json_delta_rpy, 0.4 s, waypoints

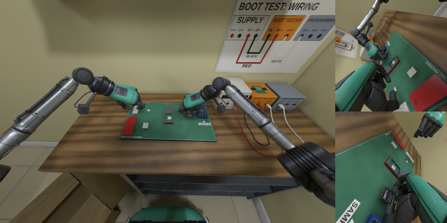R 574 -113 15, 20 0 -98, -2 100 -1, 17, tips 17 24 106, 18 68 108, 6 43 69, -10 40 62, -21 40 56. L 525 149 98, 34 -4 -94, 5 100 -2, 11, tips 18 -29 107, 17 -65 108, 6 -43 74, -10 -40 66, -22 -39 59. Base. Head 0 36. Camera 162 0 454, 70 0 -72, 0 -100 0

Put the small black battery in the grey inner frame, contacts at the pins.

{"right": {"position": {"x": 0.2, "y": 0.0, "z": 4.6}, "rotation": {"roll": 0.5, "pitch": 0.0, "yaw": 0.0}, "grip": 0.02, "thumb": {"thumb_x": 0.4, "thumb_y": 2.7, "thumb_z": -1.1}, "index": {"index_x": 0.6, "index_y": -4.7, "index_z": -1.4}, "middle": {"middle_x": 0.0, "middle_y": 1.0, "middle_z": -3.6}, "ring": {"ring_x": 0.0, "ring_y": 1.0, "ring_z": -3.0}, "little": {"little_x": -0.4, "little_y": 1.0, "little_z": -2.7}}, "left": {"position": {"x": 0.1, "y": 0.0, "z": 0.0}, "thumb": {"thumb_x": 0.0, "thumb_y": 0.4, "thumb_z": 0.0}, "index": {"index_x": 0.0, "index_y": 0.2, "index_z": 0.0}, "middle": {"middle_x": 0.0, "middle_y": -0.2, "middle_z": -1.0}, "ring": {"ring_x": 0.0, "ring_y": -0.1, "ring_z": -0.2}, "little": {"little_x": 0.3, "little_y": 0.2, "little_z": -0.7}}, "base": {"forward": 0.3, "left": -0.2, "turn_left": 0.0}}
